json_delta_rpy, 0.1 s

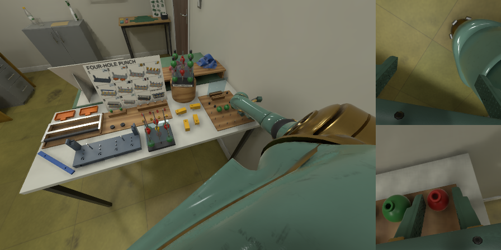R 305 -713 817, -23 -63 -74, -94 35 0, 39. L 97 335 749, 0 0 -100, 0 -100 0, 110. Base. Head -38 51. Camera 109 -47 1418, 49 -39 -78, -62 -79 0

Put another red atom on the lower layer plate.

{"right": {"position": {"x": 0.2, "y": 0.2, "z": -0.3}}}
